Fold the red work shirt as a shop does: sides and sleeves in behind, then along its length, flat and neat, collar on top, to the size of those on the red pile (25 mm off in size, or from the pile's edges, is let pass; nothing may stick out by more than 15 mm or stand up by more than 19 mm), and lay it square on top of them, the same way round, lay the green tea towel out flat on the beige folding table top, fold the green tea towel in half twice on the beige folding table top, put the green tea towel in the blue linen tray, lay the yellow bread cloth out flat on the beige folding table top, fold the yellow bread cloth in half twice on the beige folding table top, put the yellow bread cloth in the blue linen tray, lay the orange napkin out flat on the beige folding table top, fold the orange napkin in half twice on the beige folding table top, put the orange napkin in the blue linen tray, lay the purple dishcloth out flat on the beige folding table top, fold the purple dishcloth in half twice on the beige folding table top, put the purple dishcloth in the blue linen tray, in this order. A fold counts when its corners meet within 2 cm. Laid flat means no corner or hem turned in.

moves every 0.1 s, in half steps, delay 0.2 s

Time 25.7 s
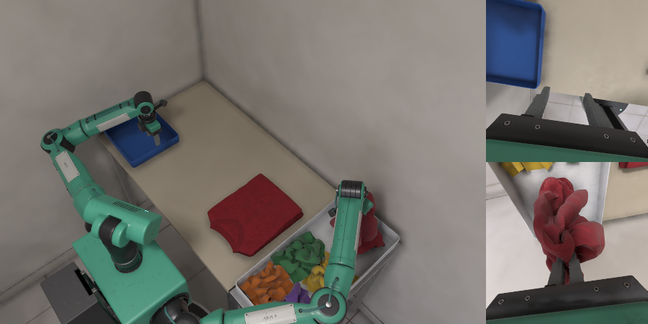C552 R604807445538587531436500576008e556776340 L400826537500600500564501423060e317794503

R491414495507500493500
R491426495507500493500
R495446495505500493500
R497466494
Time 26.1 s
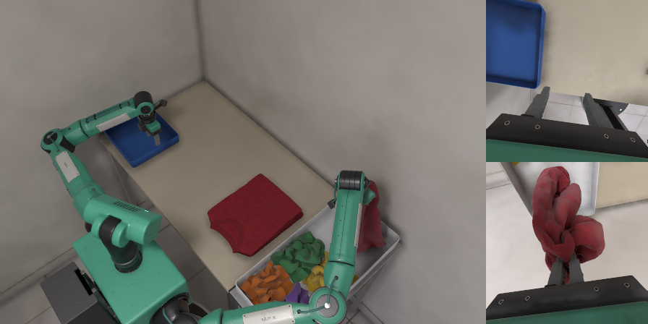C552 R602789445542584535436500577008e554769339 L400826537500600500564501423060e317794503

R497486496
hold
hold
hold
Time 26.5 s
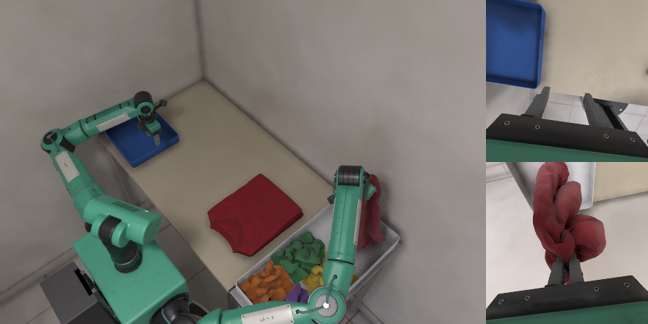C552 R601783445544582537436500577008e554768339 L400826537500600500564501423060e317794503

R499496496e496496503 L499496496e505508503
R499490496 L499492496
R499482496e499486504 L499484496e505492503
R499474496e501476504 L500474498e505478503
